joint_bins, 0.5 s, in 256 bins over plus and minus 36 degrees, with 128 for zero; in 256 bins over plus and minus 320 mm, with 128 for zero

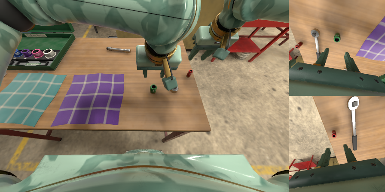R joints 121 52 -97 117 117 -100 97, 525 -220 117, 31 0 -95, 0 100 0, 43. L joints 118 7 -89 111 124 -112 140, 431 -35 117, 31 0 -95, 0 100 0, 50. Torso joints 217. Base. Head 0 60. Camera 188 -1 382, 50 0 -87, 0 -100 0

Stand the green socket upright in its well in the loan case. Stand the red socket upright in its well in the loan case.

128 129 128 128 128 128 128 99 128 128 128 128 128 128 128 116 128 128 123 128 128 128
